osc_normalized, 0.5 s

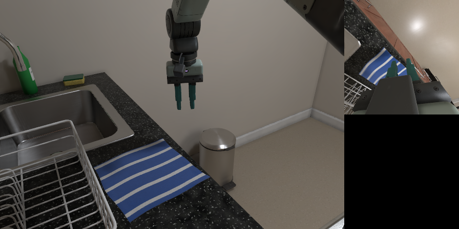R 588 -150 1043, -1 0 -100, -46 -89 0, 27. Camera 12 192 1383, 78 -40 -49, -48 -87 -5

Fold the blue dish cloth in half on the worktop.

[0.287, 0.295, -0.436, 0.001, 0.007, -0.267, 0.43]
